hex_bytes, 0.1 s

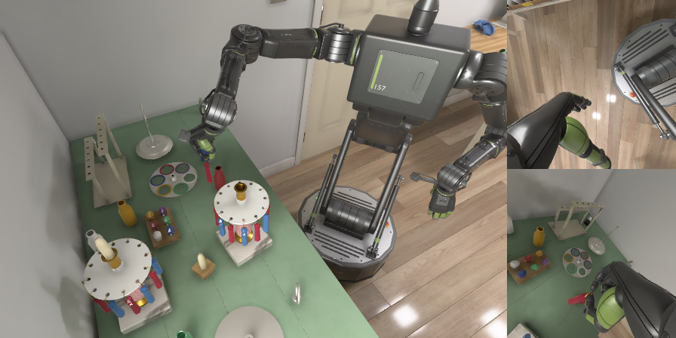R -151 627 639, 8 99 -6, -71 10 69, 3, tips 19 34 106, 18 59 108, 6 45 62, -10 43 56, -22 42 51. L 680 931 715, 42 62 66, 11 -76 64, 96, tips 15 12 123, 21 -106 124, 4 -106 125, -13 -107 122, -28 -104 102. Base. Camera 1630, -1 73 69, 100 1 0

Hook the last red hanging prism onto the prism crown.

7F87528517ED817874FFF800800800800800800800800800800800800800800800800800800800800800000800800800800800800800800800800800800800800800800800800
